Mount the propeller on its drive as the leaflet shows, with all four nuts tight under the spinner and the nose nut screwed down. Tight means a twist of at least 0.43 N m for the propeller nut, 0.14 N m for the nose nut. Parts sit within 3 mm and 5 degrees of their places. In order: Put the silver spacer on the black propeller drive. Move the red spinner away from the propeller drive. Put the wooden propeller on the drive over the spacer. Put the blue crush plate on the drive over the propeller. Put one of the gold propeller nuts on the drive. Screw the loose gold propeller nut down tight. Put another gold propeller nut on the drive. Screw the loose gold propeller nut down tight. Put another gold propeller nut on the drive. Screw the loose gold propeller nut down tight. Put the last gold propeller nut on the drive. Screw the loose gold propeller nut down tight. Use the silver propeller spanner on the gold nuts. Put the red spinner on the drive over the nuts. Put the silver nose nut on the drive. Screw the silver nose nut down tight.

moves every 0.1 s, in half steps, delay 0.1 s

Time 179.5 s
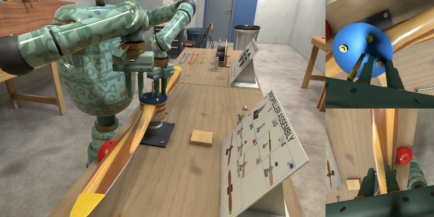C526 R480570410500600500400500506021e414533386 L498598480500600500571500571021e528515541

L501498498502374501500e509520505
L500500500500376500500
L499500502500374500500
L497500501500376500500
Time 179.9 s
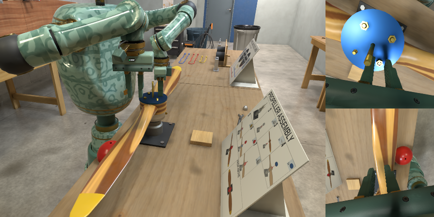C526 R480570410500600500400500506021e414532386 L498598481500600500482500598021e529519542

L500498500500376500500
L500498500500376500500
L500498500500376500500
L500500500501376498500
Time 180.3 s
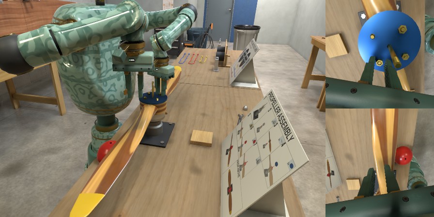C526 R480570410500600500400500506021e414532386 L498598481499600500418500557021e530522542

L498500499501376498500
L497498501500376500500
L500498500500376500500
L500500500500378500500
